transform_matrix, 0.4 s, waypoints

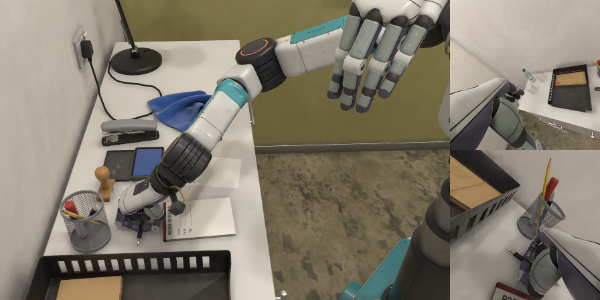R 595 -465 -4, 0 0 -100, 64 -77 0, 0, tips 18 37 104, 20 56 103, 6 33 80, -8 30 73, -17 30 64. L 513 -89 482, 0 0 -100, -100 0 0, 93, tips 15 10 122, 21 -103 119, 4 -105 123, -13 -106 119, -28 -102 98. Camera 933 90 724, -57 -53 -63, -68 73 0
right matrix: 0.767 0.642 -0.001 0.595 0.642 -0.767 0.000 -0.465 -0.001 0.000 -1.000 -0.004; gripper: 0.000; thumb: 0.018 0.037 0.104; index: 0.020 0.056 0.103; middle: 0.006 0.033 0.080; ring: -0.008 0.030 0.073; little: -0.017 0.030 0.064
left matrix: 0.000 -1.000 -0.001 0.513 -1.000 0.000 0.000 -0.089 0.000 0.001 -1.000 0.482; gripper: 0.093; thumb: 0.015 0.010 0.122; index: 0.021 -0.103 0.119; middle: 0.004 -0.105 0.123; ring: -0.013 -0.106 0.119; little: -0.028 -0.102 0.098

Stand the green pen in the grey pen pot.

right matrix: 0.767 0.642 -0.001 0.595 0.642 -0.767 -0.001 -0.465 -0.001 0.000 -1.000 -0.002; thumb: 0.019 0.039 0.102; index: 0.020 0.053 0.101; middle: 0.007 0.032 0.074; ring: -0.008 0.029 0.067; little: -0.016 0.030 0.061
